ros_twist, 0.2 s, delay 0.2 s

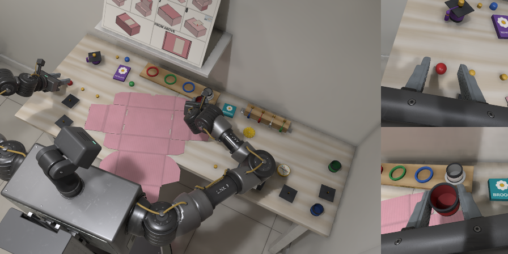R 645 -170 891, 79 20 -57, 25 -97 0, 41. L 545 449 849, 76 -12 -64, -16 -99 0, 46. Camera -146 -412 2138, 46 16 -87, 38 -93 3

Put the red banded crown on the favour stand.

right_twist: {linear: {x: 0.051, y: 0.185, z: -0.023}, angular: {x: -0.01, y: 0.01, z: 0.17}}
right_gripper: {position: 0.035}
left_twist: {linear: {x: 0.000, y: 0.000, z: 0.000}, angular: {x: 0.00, y: 0.00, z: 0.00}}
left_gripper: {position: 0.046}
